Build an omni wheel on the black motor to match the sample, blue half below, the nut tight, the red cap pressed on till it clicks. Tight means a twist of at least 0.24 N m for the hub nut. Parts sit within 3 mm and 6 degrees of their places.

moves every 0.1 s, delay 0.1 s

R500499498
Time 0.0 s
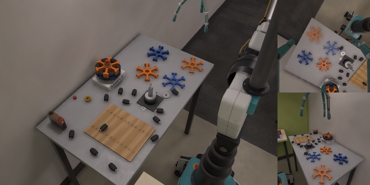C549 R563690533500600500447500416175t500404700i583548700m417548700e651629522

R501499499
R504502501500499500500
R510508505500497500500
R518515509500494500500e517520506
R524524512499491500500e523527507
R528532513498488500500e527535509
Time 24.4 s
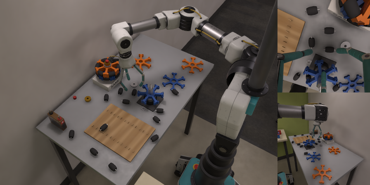C549 R485761490512599497564494576074t500460699i539522700m461523700e556686530

R502533507i496498500m504498500
Rt500505499i496498499m504498499
Rt500501500i498499500m502499500
Rt500503500i496498500m503498500
Rt500498501i500500501m500500501
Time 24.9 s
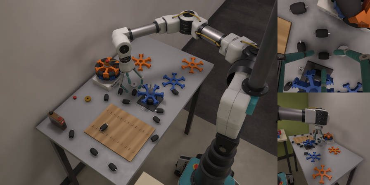C549 R485771493514599497566493575063t500463699i533519699m467519699e557692531

hold
R501503499500501500500t500504500i496498500m504498500
R502509499500502500500t500505500
R504517499500503500500t500505500i495497500m505497500
R504522499t500505500i495497500m504497500
R504522498t500505500i495497500m504497500
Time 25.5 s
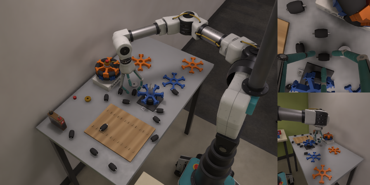C549 R486775493513599497567493574052t500468699i527516700m472516700e557694531

R503517499t500505500i495497500m505497500
R502511499t500505500i495497500m505498500
Rt500505500i495497500m505498500
Rt500505500i495497500m505497500
Rt500505500i495497500m504497500
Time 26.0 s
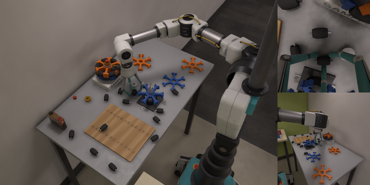C549 R487781493513599497568493573034t500476699i519511700m479512700e558697531

Rt500505500i495497500m500499500
Rt500501500i499500500
Rt500503499i494497498m508496498
Rt500504499m511494497
Ri494497498
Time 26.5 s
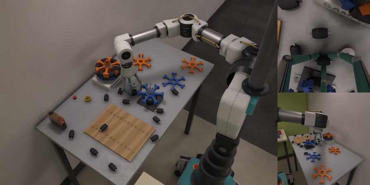C549 R487781493513599497568493573029t500480699i516509700m480512700e558697531

Rt500504499i494499498m508495498
R500497498
R500486498500499499500
R500471498500497498500m508495497
R500454497500488495500
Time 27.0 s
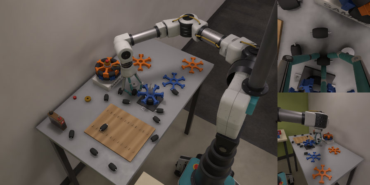C549 R487779493514599497567493574028t500480699i516509699m480511700e558697531

R501443493500478492500
R503439483500470489500
R508445470500466488500e472464476
R514469456502466487500e470467471
R518494447503467488500e470472468
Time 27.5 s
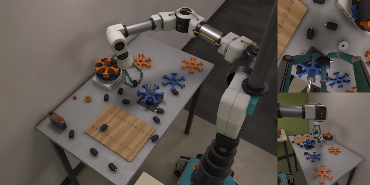C549 R489757488526597503537487592028t500480699i516509699m480511700e551686526

R518517451503473490500t500503499i494500499e472488470
R513526463502481493500
R509522479501490496500
hold
hold
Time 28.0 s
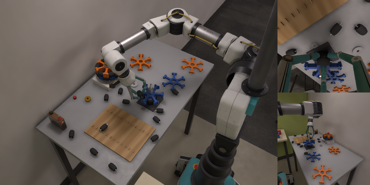C549 R495763473534593516505481598028t500480699i516509699m480511700e541680515

hold
hold
hold
R500500499500499500500
R501501499499499499500
R501502499499498499500
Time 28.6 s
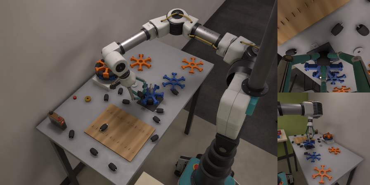C549 R495764473534593516504481598028t500480699i516509699m480511700e540681515

R501503499
R500503499
R500504499
R500504499
R500505499
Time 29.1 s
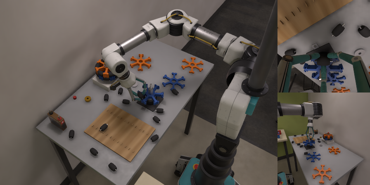C549 R495765473534593516503482598028t500480699i516509699m480511700e540682515

R500505498
R501506498
R501506498
R501505499
R500503499
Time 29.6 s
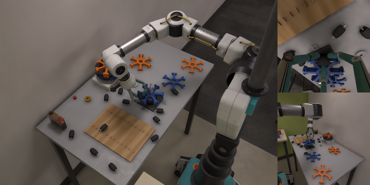C549 R495768473534593516503482598028t500480699i516509699m480511700e540683515

hold
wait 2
Rt500502499i496500499m507497498
Rt500501500i499500500m502499500
Rt500499500i501500500m499500500
Rt500498500i501501500m499500500
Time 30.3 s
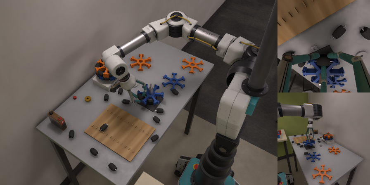C549 R495769473534593516503482598029t500480699i516509700m479512700e540684515

Rt500498500i502501500m499501500
Rt500497500i502502500m498501500
Rt500494500i506504500m496503500
Rt500493500i507504500m495503499
Ri506503500m498501499
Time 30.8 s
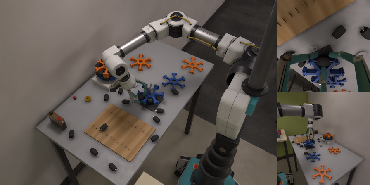C549 R495769473534593516503482598040t500474699i521512700m475514700e540684515

hold
hold
hold
R503488493500498501500t500494500i505503500m495503500
R506478487500494501500t500491500i508505500m493505500
R517474479499484502500
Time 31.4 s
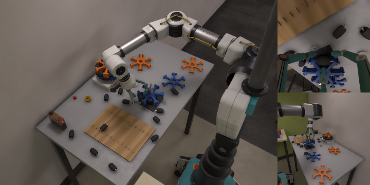C549 R496767472534593516502482598052t500467699i528516700m472516699e540684515

R528478474499474502500
R537485472498466503500
R541490472498463503500
R542494473497463503500
R543499474497463502500
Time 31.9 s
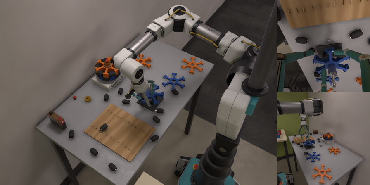C549 R507760463521594525464484592063t500462699i533519700m467519699e542677516

R542507477496463501500
R539516482496463501500
R529527491496467501500e508509510
R519533499497472500500
R509526502498482500500
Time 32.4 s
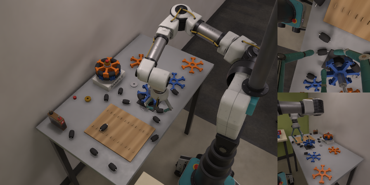C549 R521766456504596527423486562063t500462699i533519700m467519699e544677519

hold
hold
hold
hold
R500506501t500504500i496497500m504497500
R500514503
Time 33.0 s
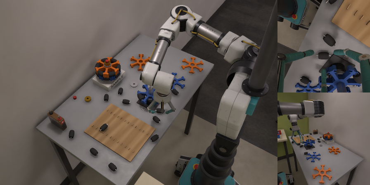C549 R523771457501597526416487553063t500462699i533519700m467519699e545680520

R500521505t500504500i495497500
R500523506t500504500i495498500m504498500
R501519505t500504500i495498500m504498500
R501514503t500504500i495497500m504498500
R501508501t500504500i495497500m504498500
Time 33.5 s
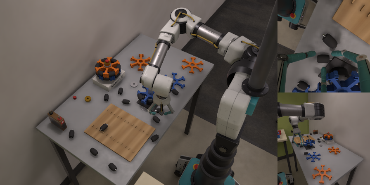C549 R523779459502597526416487553049t500469699i526515700m473516699e546684521

Rt500504500i495497500m504498500
Rt500504500i495497500m504498500
R500499499t500504500i496497500m503498500
Rt500504500i496497500m503498500
Rt500504500i495497500m503498500
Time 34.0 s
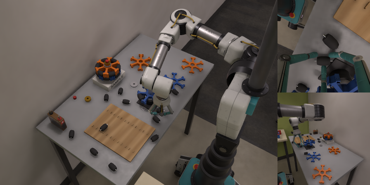C549 R523781460501597526416487553035t500475699i519511700m479513699e546685522

Rt500504500i499500499m499500500
Rt500504500i500500499m499500500
Rt500501500i496498499m503499499
Rt500504499i491495498m509495498
Rt500505498i489494497m511494497
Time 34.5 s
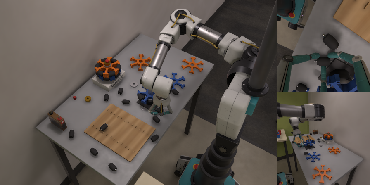C549 R523781460501597526416487553030t500480699i517509699m478512699e546685522

Ri491496497
Ri492498498
hold
hold
R502488496500499500500m509494498
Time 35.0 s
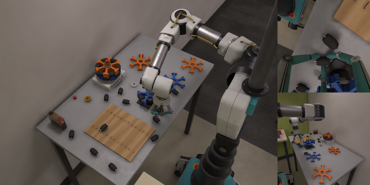C549 R523781460501597526416487553027t500481698i515507699m480512699e546685522

R504476493501496500500
R506466490502486500500
R508463490503474500500
R508462492504466501500
R508463497505462501500
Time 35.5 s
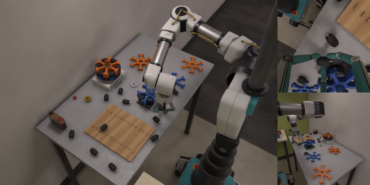C549 R524772457498596527410486542026t500481698i514507699m479511700e546679521

R507466506505462502500
R505471515505461502500
R503481526504462503500
R502493532504463503500
R500507531503470502500
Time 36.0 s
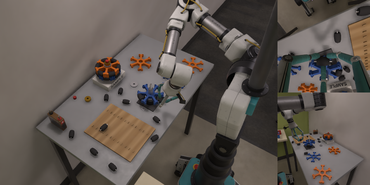C549 R525759461479594527402482487026t500481698i514507699m479511700e554667526

R500516524502477501500
R500515513501487501500
Ri492499497
hold
hold
